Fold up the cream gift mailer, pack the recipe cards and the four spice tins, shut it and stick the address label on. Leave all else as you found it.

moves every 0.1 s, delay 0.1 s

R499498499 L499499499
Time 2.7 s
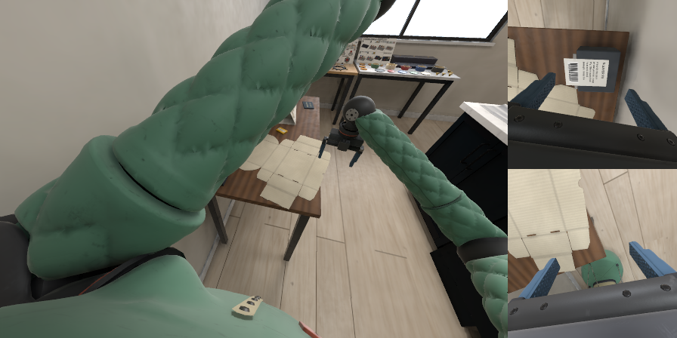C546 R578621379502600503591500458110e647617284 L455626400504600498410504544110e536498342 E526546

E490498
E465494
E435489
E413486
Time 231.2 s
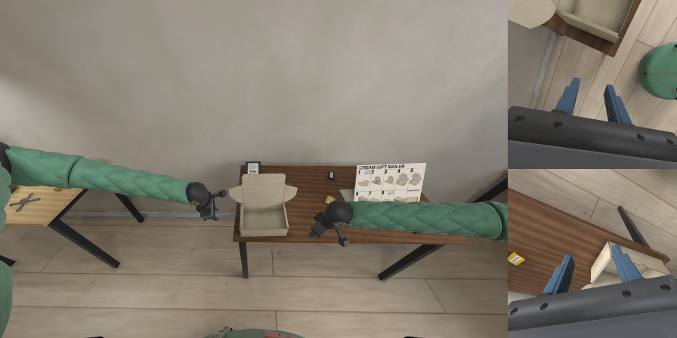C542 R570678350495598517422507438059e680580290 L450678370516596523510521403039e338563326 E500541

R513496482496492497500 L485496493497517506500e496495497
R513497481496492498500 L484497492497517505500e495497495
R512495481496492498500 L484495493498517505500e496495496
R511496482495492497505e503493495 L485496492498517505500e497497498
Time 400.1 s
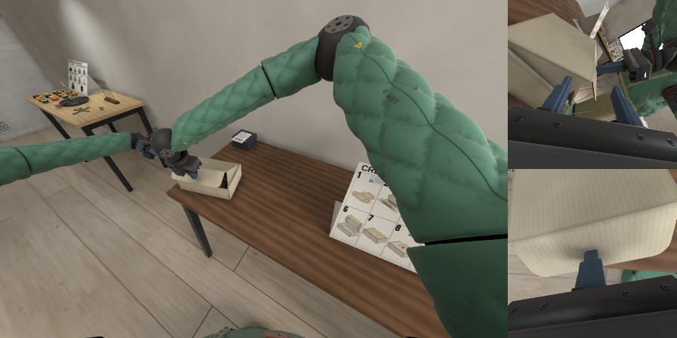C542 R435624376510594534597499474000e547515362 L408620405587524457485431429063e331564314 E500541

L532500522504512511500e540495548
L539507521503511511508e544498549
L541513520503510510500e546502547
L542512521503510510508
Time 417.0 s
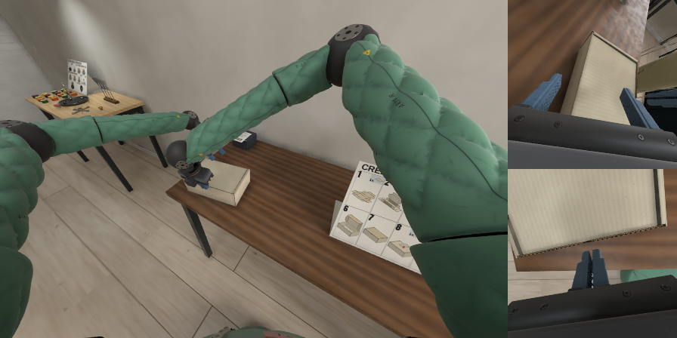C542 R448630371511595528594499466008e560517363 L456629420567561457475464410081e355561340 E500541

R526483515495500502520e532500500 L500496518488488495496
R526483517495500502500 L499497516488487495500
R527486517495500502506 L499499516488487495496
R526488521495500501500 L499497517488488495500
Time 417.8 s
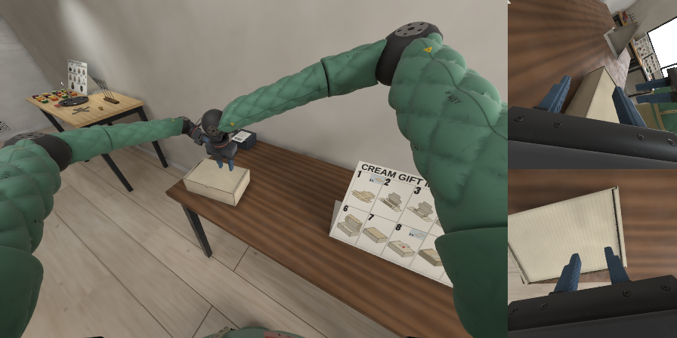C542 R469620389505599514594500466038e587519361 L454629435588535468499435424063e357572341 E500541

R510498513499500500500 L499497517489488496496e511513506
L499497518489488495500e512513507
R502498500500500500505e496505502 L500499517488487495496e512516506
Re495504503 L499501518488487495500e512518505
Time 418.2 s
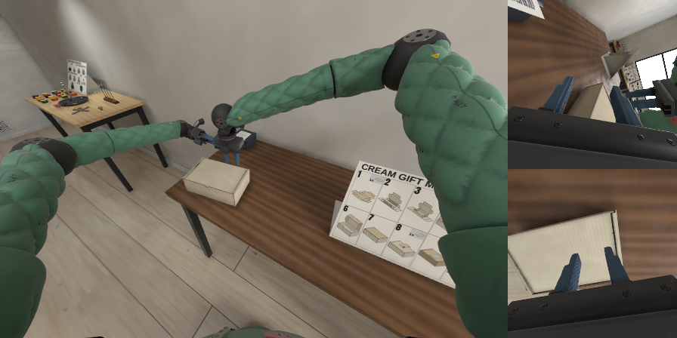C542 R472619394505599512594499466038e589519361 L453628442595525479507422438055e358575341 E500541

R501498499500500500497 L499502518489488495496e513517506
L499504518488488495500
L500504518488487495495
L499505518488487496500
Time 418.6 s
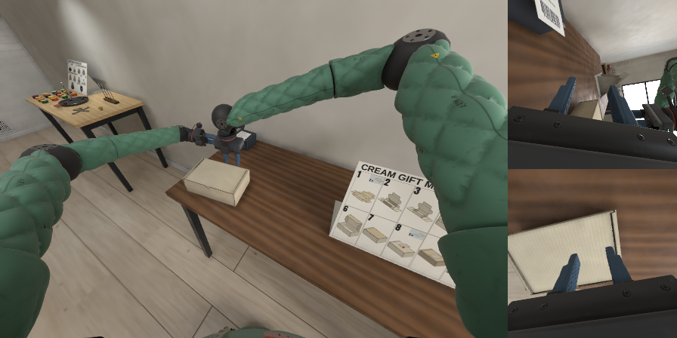C542 R472620394505599512594499466040e589520361 L453631449599515493510411455046e359580341 E500541

L499506517489488496500
L500504510493493497500
hold
L501498499500499500500
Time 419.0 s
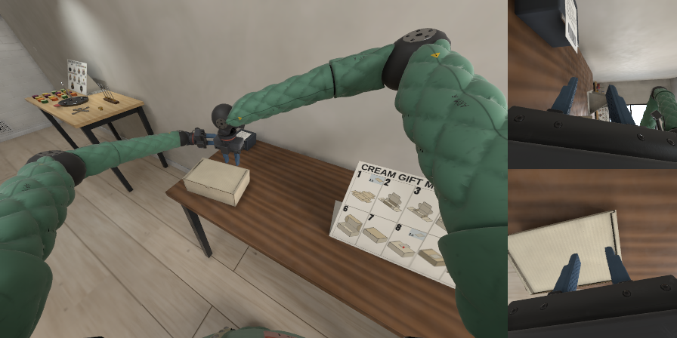C542 R472620394505599512594499466040e589520361 L452633455599510505511406468046e360583340 E500541

hold
hold
L501503507495495498495
L500508515490490496491
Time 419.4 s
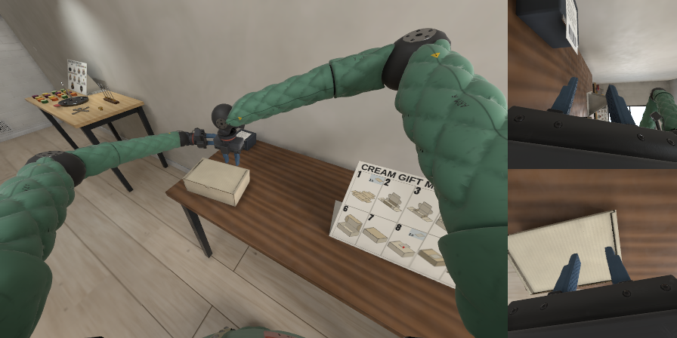C542 R472620394505599512594499466040e589520361 L452633455599510506511406469046e359584340 E500541

L499511519489488495500
L499510520489487495495
L501512519488487496500e516514507
L503512518488488496500e517513508
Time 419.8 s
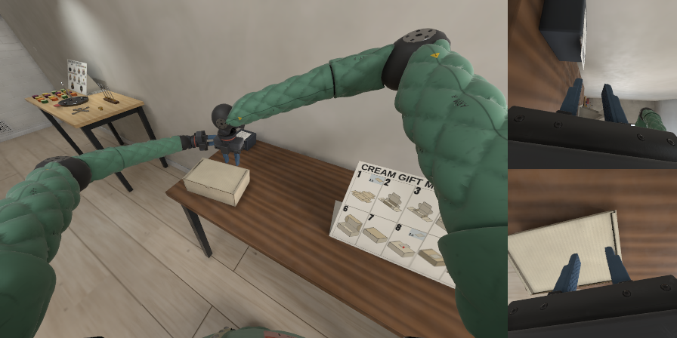C542 R472620394505599512594499466040e589520361 L452639463597505523508401488032e361590340 E500541

L507509514491491497500
L509508509494494498500
L507503504
L503501500499498500503
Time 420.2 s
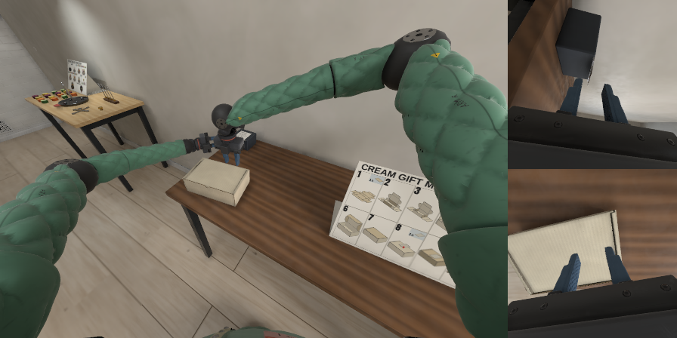C542 R472620394505599512594499466040e588520361 L455643469594504533504400501032e364592341 E500541

L500498499500499500500
hold
L502498499501500500495
hold
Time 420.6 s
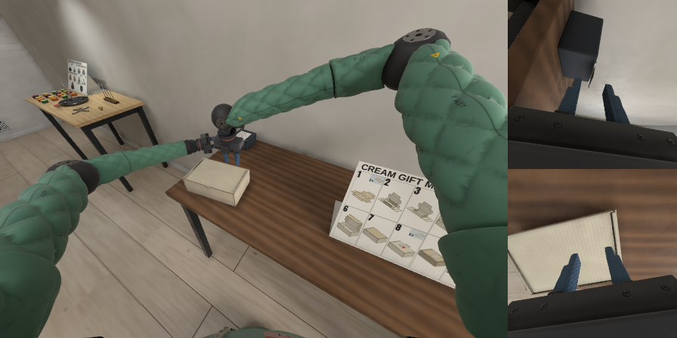C542 R472620394505599512594499466040e589520361 L455643469594504534504400501035e364593341 E500541

L501498499500500500500
hold
hold
L506497500
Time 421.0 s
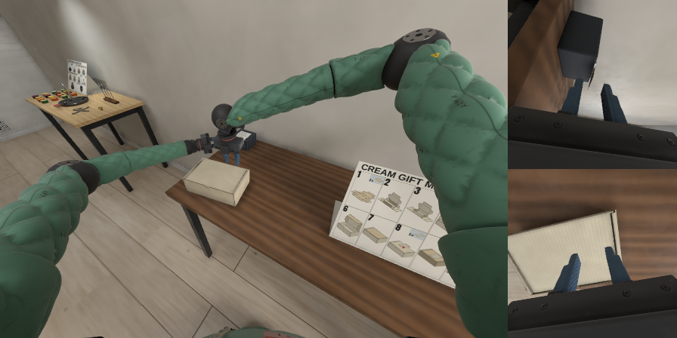C542 R472620394505599512594499466040e588520361 L455643469594504534504400501030e364593341 E500541

L511497502500500500495
L517497504
L518497505500500500497
L520498505
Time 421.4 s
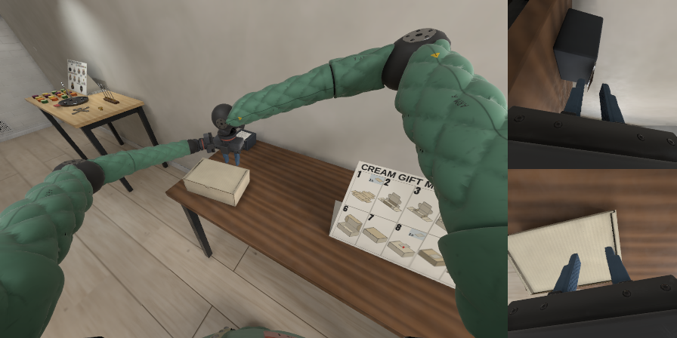C542 R472620394505599512594499466040e588520361 L461643471594504534504400501022e368593343 E500541

L519498505
L514498504
L509497502500499501500
hold
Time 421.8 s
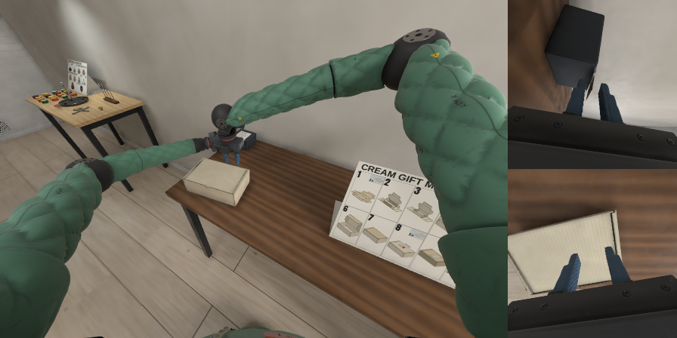C542 R472620394505599512594499466040e588520361 L467643473594504534504400501022e372594345 E500541

L502497499500500500503
hold
L501499499500500500496
hold
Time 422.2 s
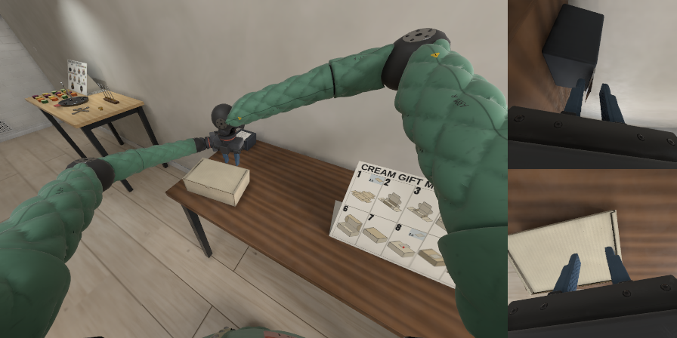C542 R472620394505599512594499466040e588520361 L467642473594504534504400501025e372594346 E500541

hold
hold
L501497498500500500480
hold
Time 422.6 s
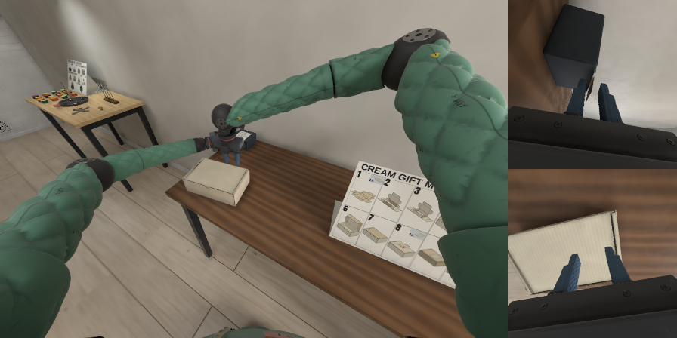C542 R472620394505599512594499466040e588520361 L467642473594504534504400501000e372594346 E500541

L501498499
hold
hold
hold
L500495498
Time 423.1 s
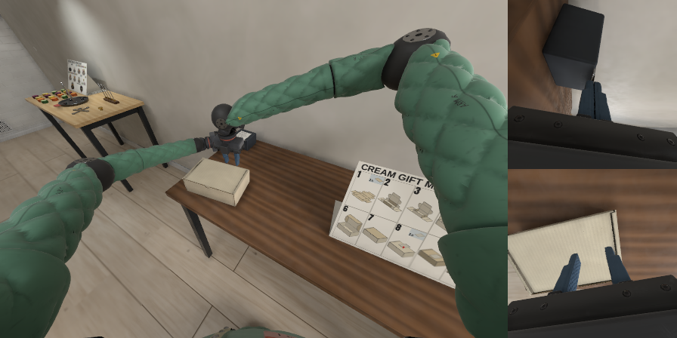C542 R472620394505599512594499466040e588520361 L468642473594504534504400501000e372594346 E500541

L500491496
L499488495e504496504
L498485494
L499482493
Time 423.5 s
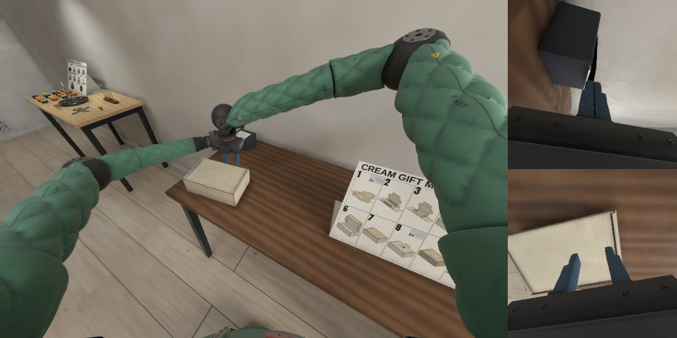C542 R472620394505599512594499466040e588520361 L467639472594504534504400501000e369591345 E500541

L498481491
L497482490
L497483491
L498489494
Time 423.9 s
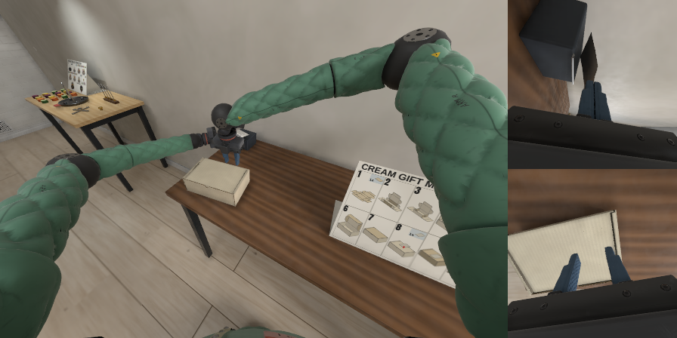C542 R472620394505599512594499466040e588520361 L466632469594504534504400501000e363587342 E500541

hold
L502498498
hold
L501496498
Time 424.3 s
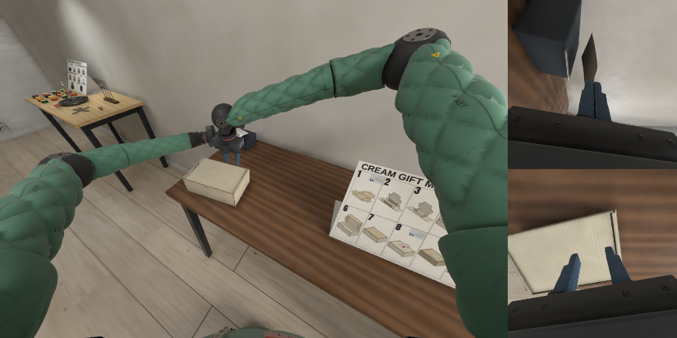C542 R472620394505599512594499466040e588520361 L465630468594504534504400501000e362586342 E500541

L499490493
L497483487
L493476481
L493474477
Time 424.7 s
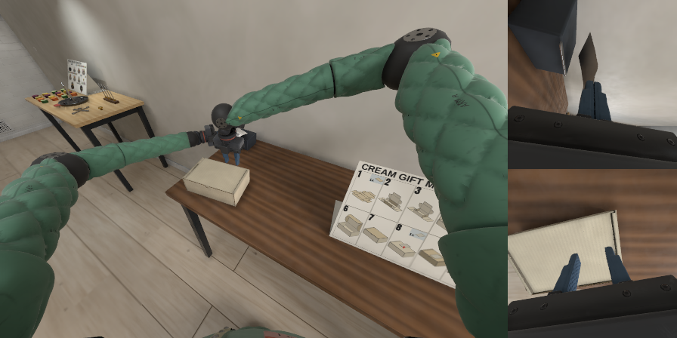C542 R472620394505599512594499466040e588520360 L464626464594504534504400501000e356583338 E500541

L490479471500499500500e480491486
L489486466500499500500e478494482
L488492465500498500500e478500479
L489496464499498500500e479503478
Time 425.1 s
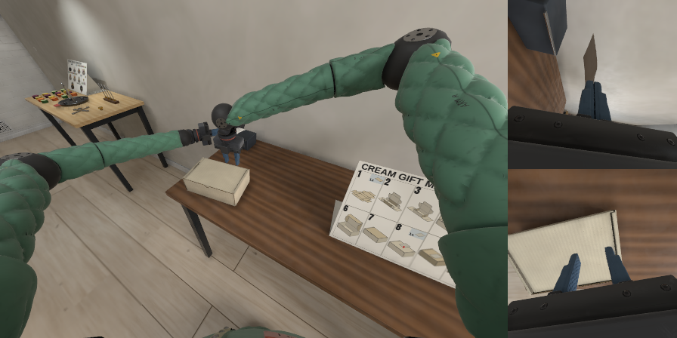C542 R472620394505599512594499466040e589520361 L459618452593504536504400501000e344579328 E500541

L490499464499498499500e481505479
L490500464e482505478
L490500465499498500500
L490498464499498500500
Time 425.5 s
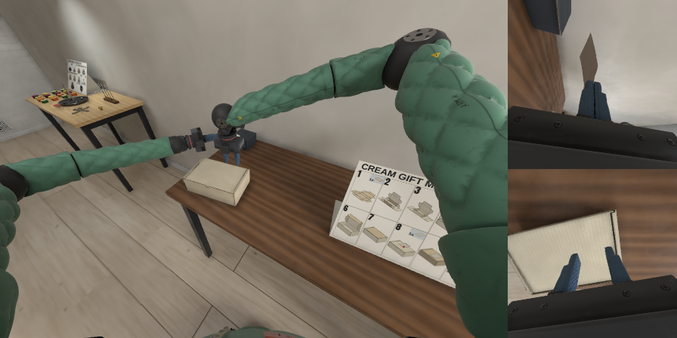C542 R472620395505599512594499466040e589520361 L455619437592504539503400503000e333580316 E500541

L490498464499498500500
L490498463
L490498464500498499500
L491499465499498499500
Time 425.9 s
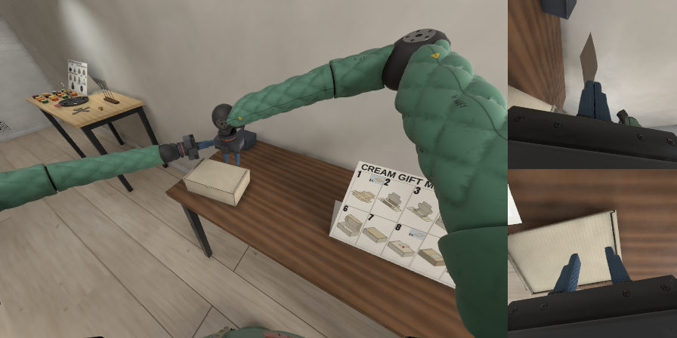C542 R472620395505599512594499466040e589520361 L450618422591505542503400504000e324581302 E500541

L491500464499498500500e487500476
L490499463499498500500e486498474
L490499463e487500474
L491499464499499499500e488500474
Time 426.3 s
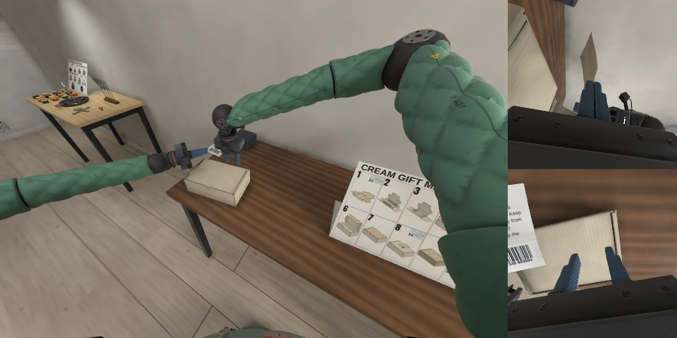C542 R473620395505599512594499466040e589520361 L445619406589505546503400506000e317580289 E500541

L492500464499498499500e489499475
L493503464498499499500e491499476
L498507465496500499500e493501480
L504510468495500498500e496503487
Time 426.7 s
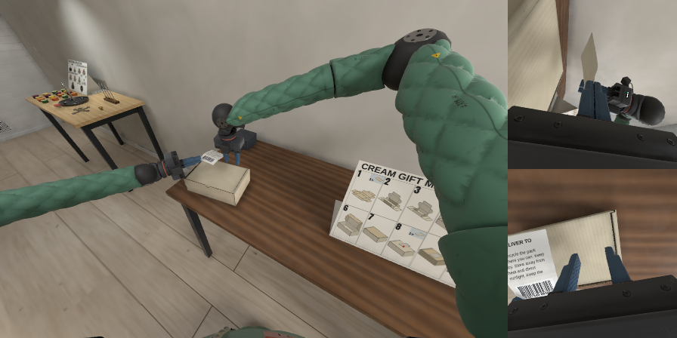C542 R473620395505599512594499466040e589520362 L442620392588505547501400509000e312579277 E500541

L516517479494500498500
R501498500 L525519491494500498500
L524514499495500499500
L517508501497500499500
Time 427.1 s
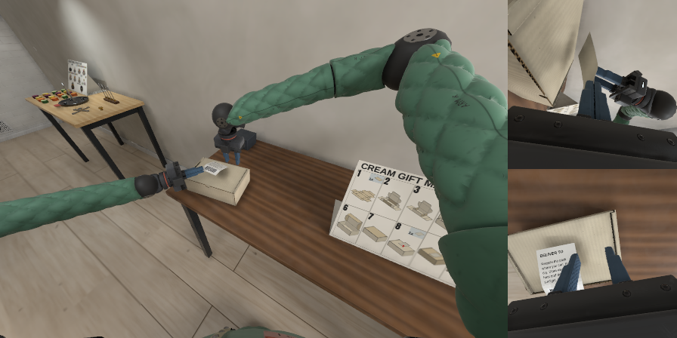C542 R473619396505599512594499466040e589520362 L449626384588507547498402518000e314584279 E500541

L509502500
hold
hold
hold
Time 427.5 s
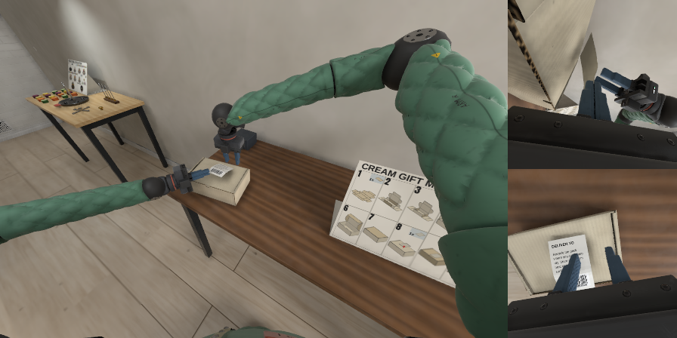C542 R473619395505599512594499466040e589520361 L452628385588507547497402519000e315586280 E500541

hold
hold
hold
L502499499
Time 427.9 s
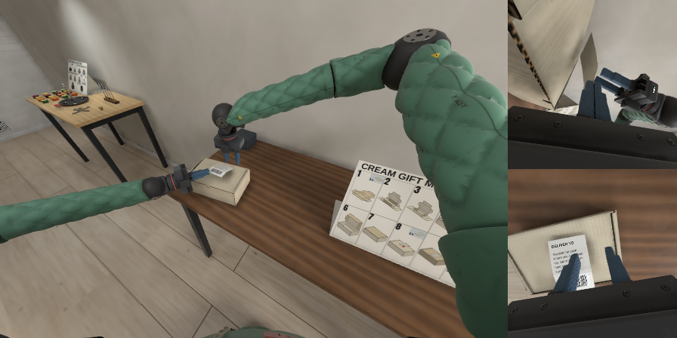C542 R473620395505599512594499466040e589520362 L452628385588507547498402519000e315586280 E500541

hold
hold
hold
L501501499499497499500
L501504499497496498500
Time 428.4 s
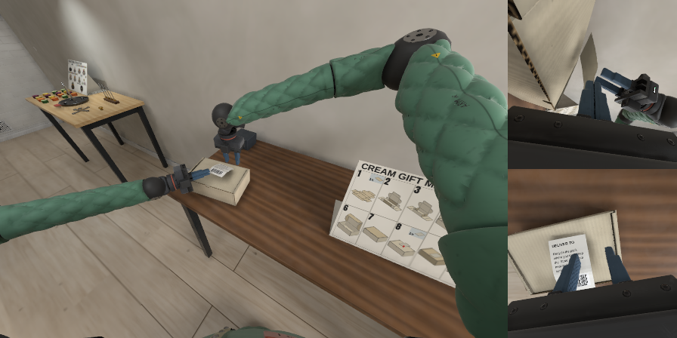C542 R473619395505599512594499466040e589520362 L452628385588507547497402519000e315587279 E500541

L501507498498497498500
L500505499
L500504499
L501501499
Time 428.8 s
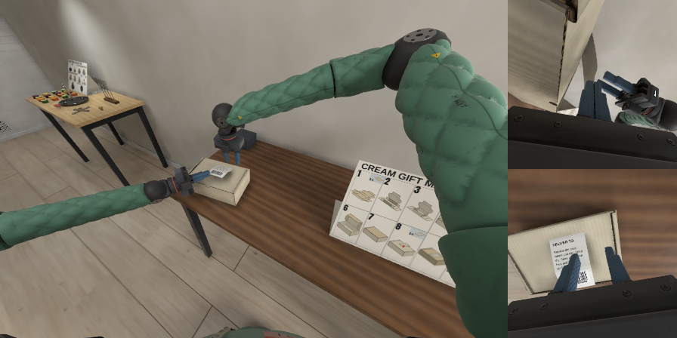C542 R473619395505599512594499466040e589520362 L452631385586506550494402521000e315591278 E500541

L501500499
L501499499
L501499499
hold
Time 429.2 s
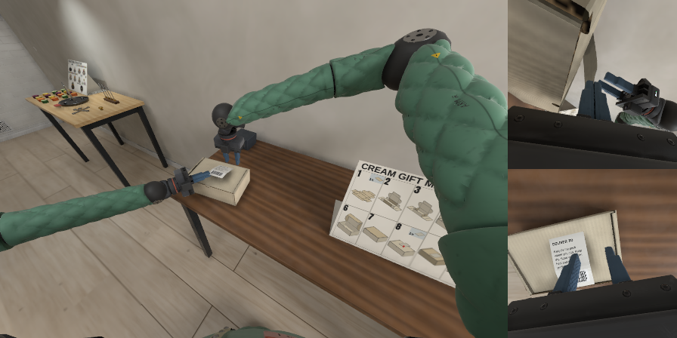C542 R473619395505599512594499466040e589520362 L452631385586506550494402521000e315591278 E500541

R500499499
R497502502
R493507506
R489511510
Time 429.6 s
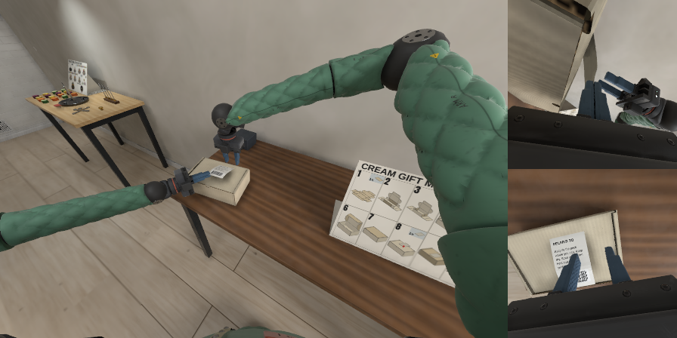C542 R471621396505599512594499466040e587522363 L452631385586506550494402521000e315591278 E500541

R487513513e478515508
R486515513e477516508
R487515512e478518508
R489517508e480520507
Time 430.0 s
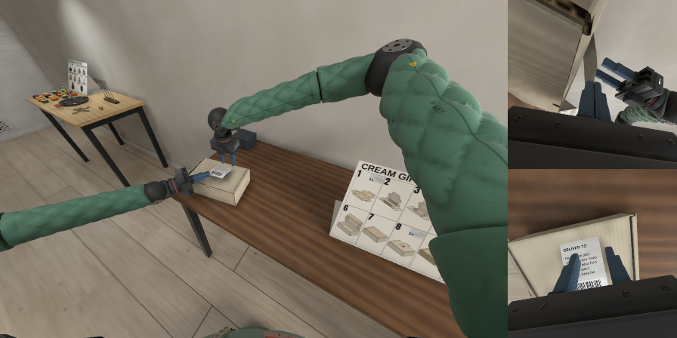C542 R466627402505599512594499466040e579527365 L452632385586506550494402521000e316591278 E500541

R491520506e482521507
R495516503e487518505
R500509501e492512503
R502506499
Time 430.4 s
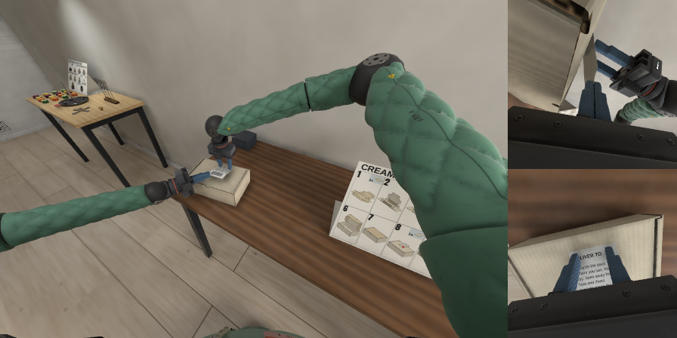C542 R462635405505599512594499466040e576532366 L452632385586506550494402521000e316591278 E500541

L501497498500500500500
hold
hold
R501501499 L501500499
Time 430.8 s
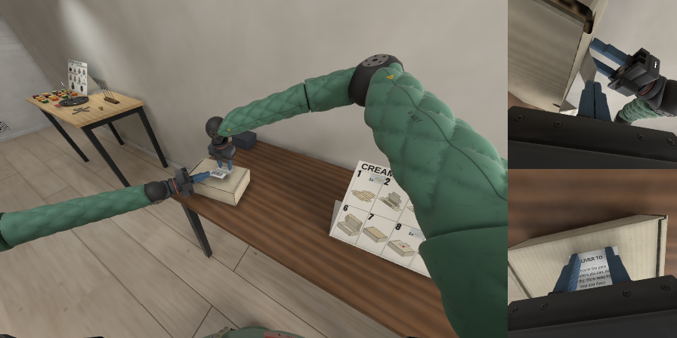C542 R462636405505599512594500466040e576532367 L452632385586507550495403522000e315591278 E500541

R501502498 L501502499
R502502498 L501502499
R502502498 L502502499
hold
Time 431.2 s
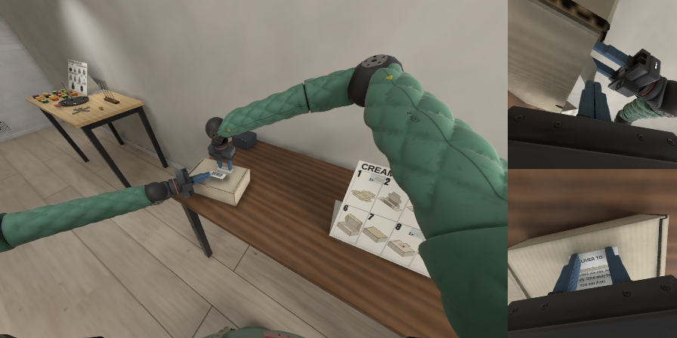C542 R462636404505599512594500466040e576532367 L452633385586506550494403522000e316592278 E500541

hold
hold
L501498499500500500514
L500497497500500500510
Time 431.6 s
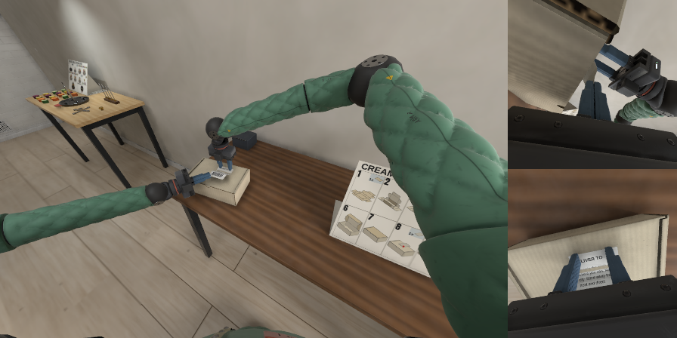C542 R462636405505599512594500466040e576532367 L452633385586506550494402521000e316592278 E500541

L499495495
L496495493
L492497491
L488498489
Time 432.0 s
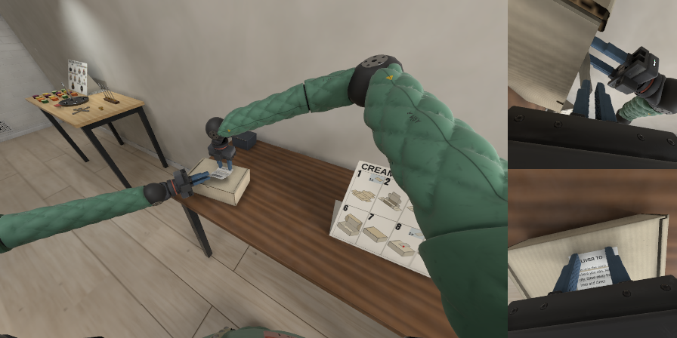C542 R462636404505599512594500466040e576532367 L450632383586506550494403522010e314590275 E500541

L485498488
L484498488
L485498489
L488498491
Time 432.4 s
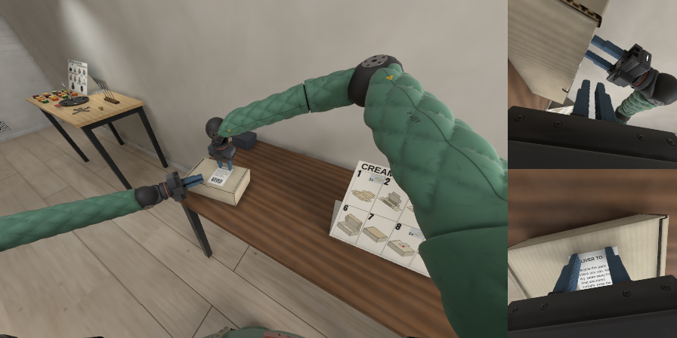C542 R462636405505599512594500466040e576532367 L443632379586506550494402521010e311585269 E500541

L493498495
hold
R502502499 L501499499
hold
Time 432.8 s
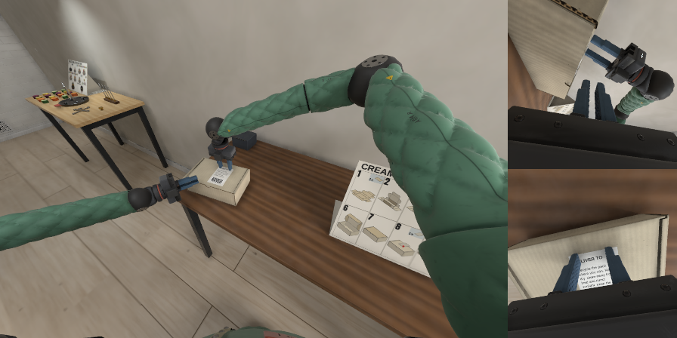C542 R462636405505599512594500466040e576532367 L440632377586506550494403522010e311583268 E500541

hold
hold
R501502496 L492494499500500500511
R501501494 L481489500500500500533
R499501491 L470483501e494477490
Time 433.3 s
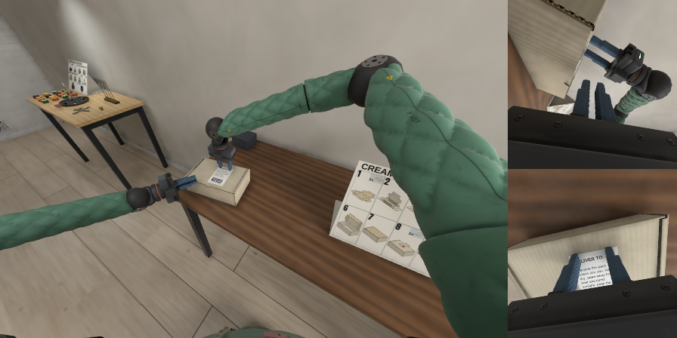C542 R462636404505599512594499466040e576532367 L436630377586506550494403522012e309580265 E500541

R499501491 L465480502500500500540
R499501492 L464477507500500500537
R499501493 L466477510500500500540
R499501493 L467475513500500500528
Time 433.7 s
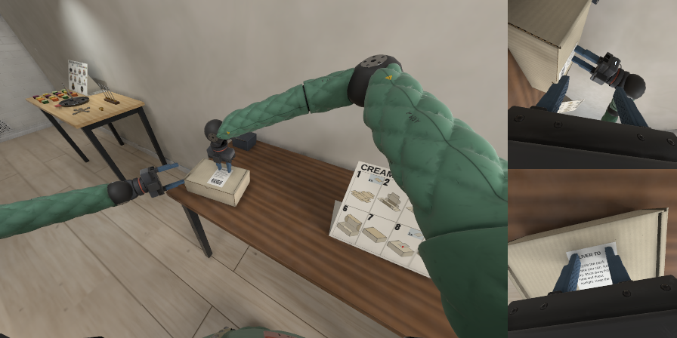C542 R461637401505599512594499466040e575532367 L421622380586506550494403522091e307571259 E500541

R499502493 L470476512500500501519
R499502493 L478481510
R499502492 L486487507
L493493504
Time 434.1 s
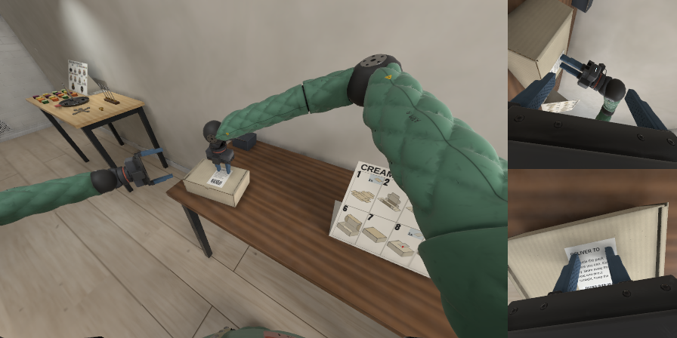C542 R461637399505599512594500466040e575531367 L411615385586507550495403522110e306567256 E500541

hold
hold
hold
R498501493
R497501488500501500500
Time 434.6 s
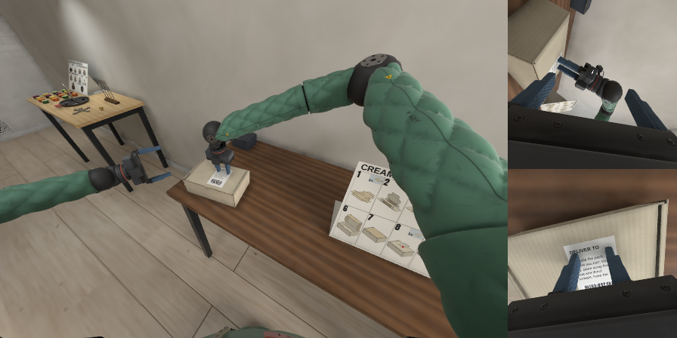C542 R460637399505599512594499466040e575531367 L410614385586507550495403522110e306567255 E500541

R496501486
R496502487
R496502486
R496502486
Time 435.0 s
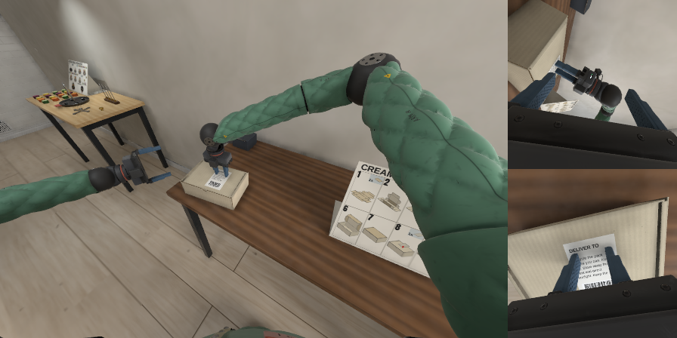C542 R458637394505599512594500465040e574531367 L410614385586507550495403522110e306567255 E500541

R496502487
R496502486
R496502486
R497502486
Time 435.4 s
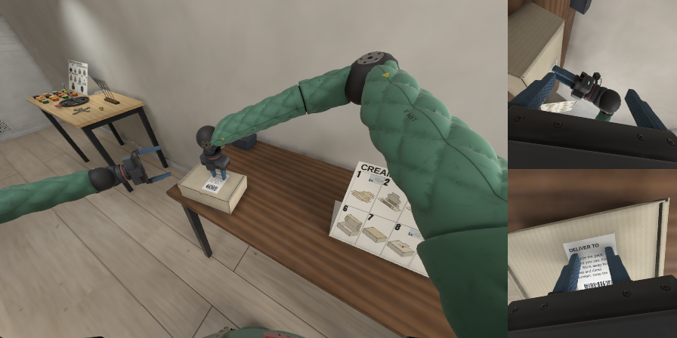C542 R456637388505599512594500465040e572530367 L410614385586507550495403522110e306567256 E500541

R497502487
R496502487
R496501487e490503501
R497501487e490503501
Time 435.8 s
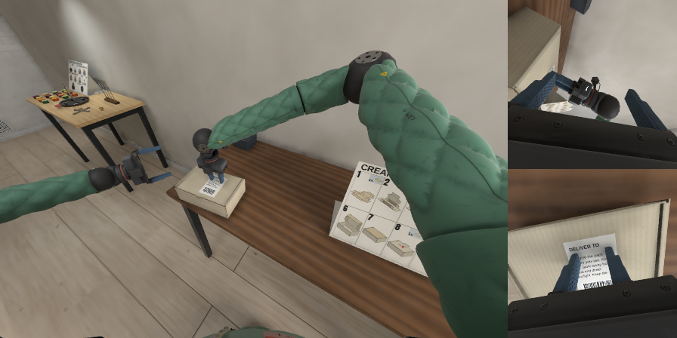C542 R454637384505599512594500465040e570529367 L410614385586507550495403522110e306567256 E500541

R498501491e493505501
Re494506502
hold
hold
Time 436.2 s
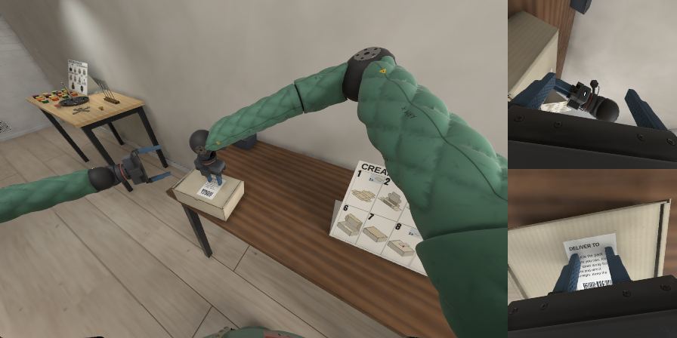C542 R454637381505599512594499465040e570529367 L410614385586507550495403522110e306567256 E500541

R502501502
R504502506
R506501511
R507501514
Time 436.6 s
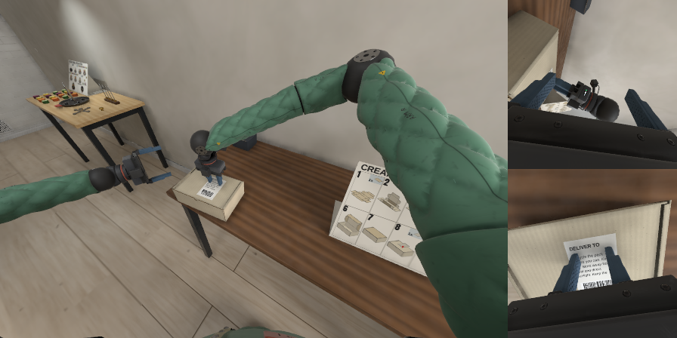C541 R454637383505599512594499465040e571530367 L410614386586506550495403522110e306567256 E500541

R507501517
R508501517
R508501517
R508501517
